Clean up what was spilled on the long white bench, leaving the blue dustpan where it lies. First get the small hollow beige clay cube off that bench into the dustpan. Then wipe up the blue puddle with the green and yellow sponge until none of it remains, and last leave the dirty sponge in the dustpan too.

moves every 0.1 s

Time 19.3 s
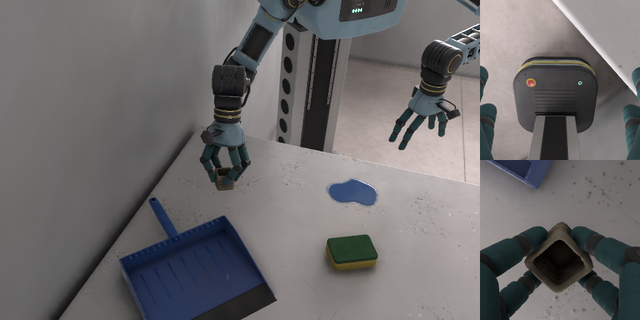C540 R494675440494594467414512549017t519483630i519516630m481518631r481482631e498657527 L619677486500600500410500457112t519566631i519434631m481434631r481566631e677615535

R516494431499508499500e471456442
R512495432499510499500e480453441
R508496431499512499500e494455440
R505496431498514500500e510460439
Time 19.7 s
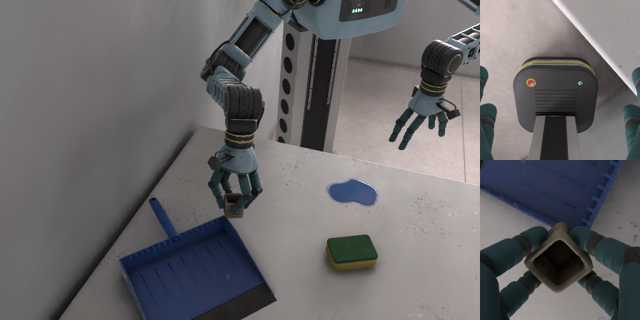C540 R499675420492595468418512556016t519483630i519516630m481518631r481482631e491643507 L619677486500600500410500457112t519566631i519434631m481434631r481566631e677615535

R501497434498515500500e524467442
R499498439498515501500e532468446
R498507451497514501500e529472457
R497518463497512501500e526476466
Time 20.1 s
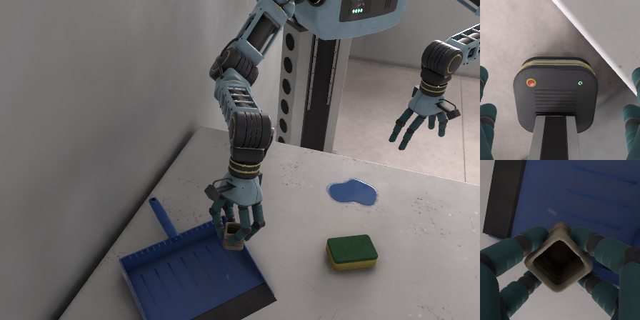C540 R499675399487595471428511569016t519483630i519516630m481518631r481482631e500633490 L619677486500600500410500457112t519566631i519434631m481434631r481566631e677615535

R497528477497508501500e519485479
R498533487
R499530495
R500523499
